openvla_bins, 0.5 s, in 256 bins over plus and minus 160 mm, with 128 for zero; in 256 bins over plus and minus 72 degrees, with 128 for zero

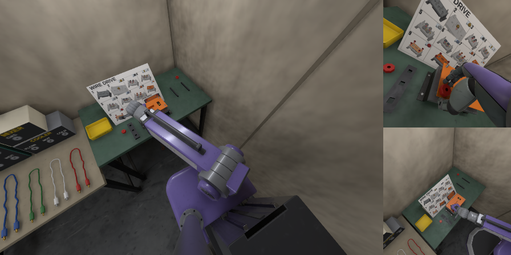R -334 -75 856, 2 51 86, -37 -79 48, 37, tips 15 22 122, 24 73 123, 6 73 123, -8 32 78, -18 32 71. Base. Camera 826, 0 -50 -86

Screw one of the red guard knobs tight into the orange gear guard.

128 128 128 129 102 84 100 128 128 128 128 128 128 128 128 128 128 128 128 128 128 128 128 128 128
